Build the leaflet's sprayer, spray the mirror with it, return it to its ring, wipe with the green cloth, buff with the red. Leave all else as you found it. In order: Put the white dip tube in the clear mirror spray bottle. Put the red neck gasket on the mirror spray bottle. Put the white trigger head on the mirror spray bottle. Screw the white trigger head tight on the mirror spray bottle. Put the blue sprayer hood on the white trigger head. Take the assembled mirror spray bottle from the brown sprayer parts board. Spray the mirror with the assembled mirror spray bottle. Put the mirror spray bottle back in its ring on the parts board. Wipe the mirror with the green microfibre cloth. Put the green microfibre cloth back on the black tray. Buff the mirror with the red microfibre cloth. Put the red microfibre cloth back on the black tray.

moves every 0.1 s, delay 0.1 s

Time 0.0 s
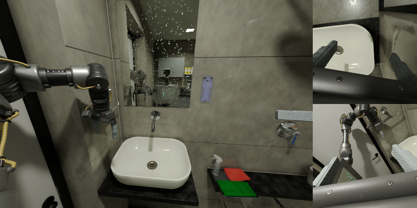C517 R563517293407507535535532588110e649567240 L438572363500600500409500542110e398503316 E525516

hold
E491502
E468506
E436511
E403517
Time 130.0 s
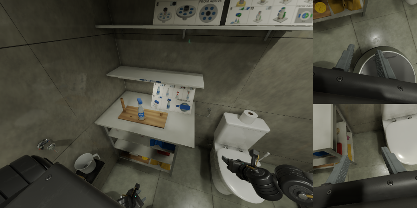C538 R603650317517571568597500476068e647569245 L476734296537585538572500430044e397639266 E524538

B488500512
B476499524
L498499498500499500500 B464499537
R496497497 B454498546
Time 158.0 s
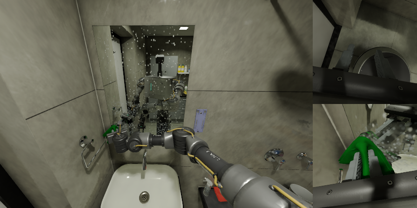C522 R428603401450522584586500552016e533579349 L435740255496585553600500507044e404645177 E476522

R502440508508501505500
R500441508508501505500
R501439508508502505500 L499500501
R503439508508502504500
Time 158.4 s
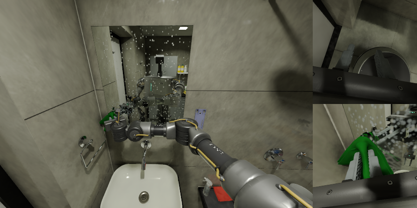C522 R428578401448510585585500552016e534568351 L435740255496585553600500507044e404645177 E476522

R505439508508502504500
R504438508508501505500
R503439508508501505500
R503439508508502505500
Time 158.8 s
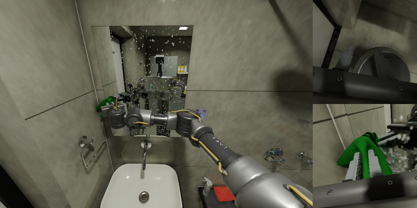C522 R428552401448498585585500552016e534557351 L434740255496585553600500507044e404645177 E476522

R503438508508502505500
R503439508508502505500
R504440508508501505500
R505440508508501505500
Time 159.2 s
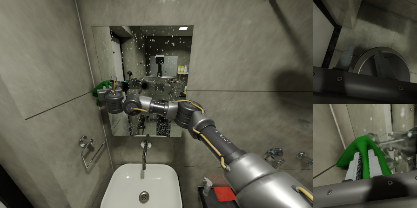C522 R428527401449486585586500552016e533546349 L435740255496585553600500507044e404645177 E476522

R504440508508501505500
R504440508507502505500
R504441508507502505500
R504442508508502505500
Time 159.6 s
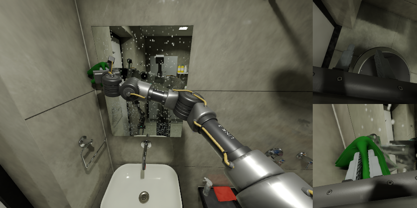C522 R428502401450474583586500552016e530535346 L434740255496585553600500507044e404645177 E476522

R504442508508501505500
R504443508508501504500
R505442508508501505500
R505443508507502505500
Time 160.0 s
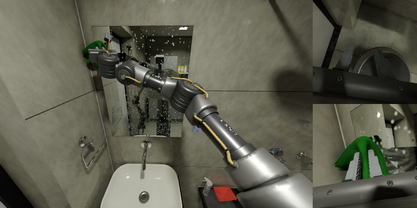C522 R428477400452462579585499552016e525524340 L435740255496585553600500507044e404645177 E476522

R507446508507502504500
R524466507505502503500
R544486507
R557499509501502501500
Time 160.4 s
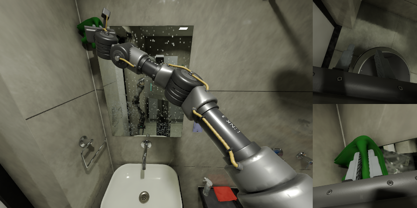C522 R434459400455454576586499551016e530518339 L435740256496585553600500507044e405645178 E476522

R557506509499502500500
R538525508497502498500
R514547509494502496500
R499560511492502496500
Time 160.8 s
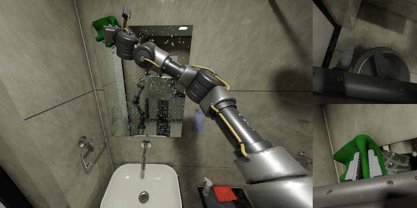C522 R450465399454456577586500551016e544523345 L434740256496585553600500507044e403645178 E476522

R497563511492502496500
R500562510492501495500
R504560510492501495500
R505562510492502496500
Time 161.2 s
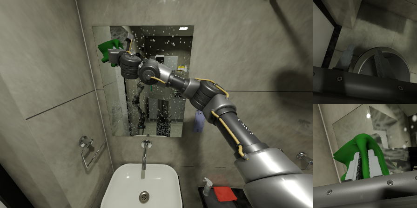C522 R449489400452467581586500551016e550533349 L435740255496585553600500507044e404645177 E476522

R503563510492502496500
R500563510492501495500
R500564510492501495500
R501564509492502495500
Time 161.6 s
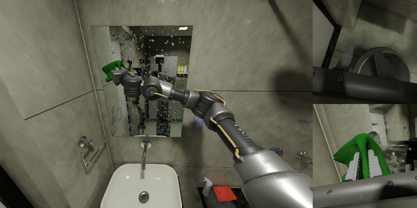C522 R449514400450479584586500551016e553544352 L434740255496585553600500507044e404645177 E476522

R502564509492502495500
R503565510492501495500
R503565510492501496500
R502565509492502496500
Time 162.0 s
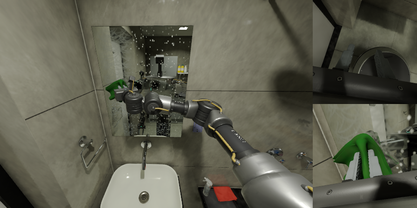C522 R449539400449491586586500551016e554554354 L434740255496585553600500507044e404645177 E476522

R502565509492502495500
R502565509492501495500
R503565508492501496500
R503565508492502496500
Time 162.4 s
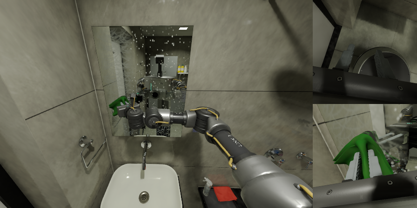C522 R449565400449503586586500551016e555563354 L435740255496585553600500507044e404645177 E476522

R503563508492502495500
R502564507492501495500
R502565507492501495500
R503564507493502496500
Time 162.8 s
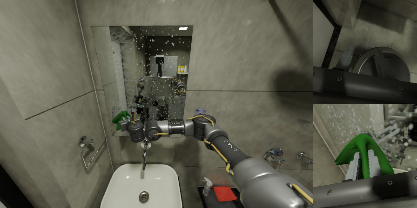C522 R449590400450515585586500551016e554573353 L434740255496585553600500507044e404645177 E476522

R504563506493502496500
R504563506492501495500
R503558506492501496500
R503538506
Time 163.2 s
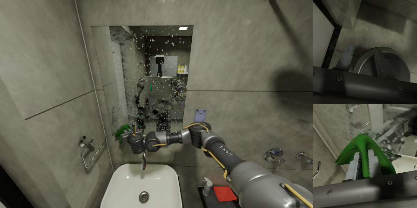C522 R449615400451527583586500551016e551582351 L434740255496585553600500507044e404645177 E476522

R503516506498501499500
hold
R503503506
hold
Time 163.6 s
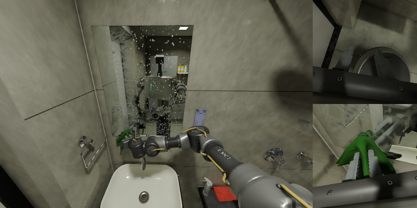C522 R449621400452530582586500551016e551584351 L434740255496585553600500507044e404645177 E476522

hold
hold
R522503506500502500500
R542504506
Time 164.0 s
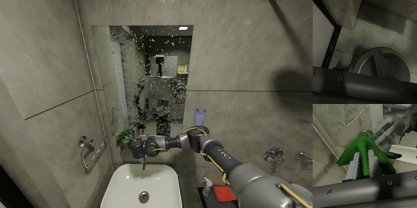C522 R450621400452530582586500551016e553584351 L435740255496585553600500507044e404645177 E476522

R553502505500502500500
R552495505
R534475506503502502500
R514455507506502504500
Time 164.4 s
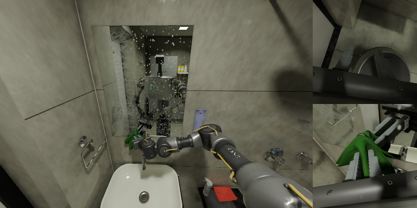C522 R468620400452530583587500550016e570579351 L434740255496585553600500507044e403645177 E476522

R502443507507502504500
R500440507508502504500
R502440507508502505500
R503439508508502505500
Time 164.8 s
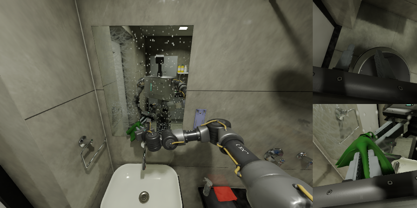C522 R470597400451519585587499550016e574571352 L435740255496585553600500507044e404645177 E476522

R503440508508502505500
R503438508508502505500
R502439508508501504500
R502439508508501504500
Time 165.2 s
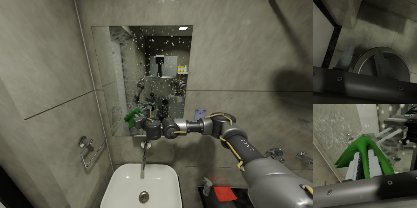C522 R470571400451507587587500549016e574564352 L434740255496585553600500507044e404645177 E476522

R503438508508502505500
R503437508508502505500
R503439508508502505500
R503438508508502505500
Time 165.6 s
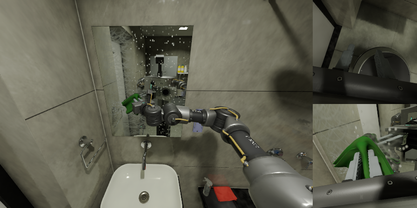C522 R469546400451494587587499550016e574556352 L434740255496585553600500507044e404645177 E476522

R503440508507502504500
R503439507507501504500
R503440507508501505500e495472497
R504441507508502505500
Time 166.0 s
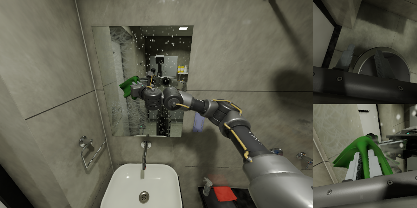C522 R470521400451483585587499550016e571546352 L435740255496585553600500507044e404645177 E476522

R504440507508502505500
R503441508508501504500
R503442508508501504500
R504441507508502505500
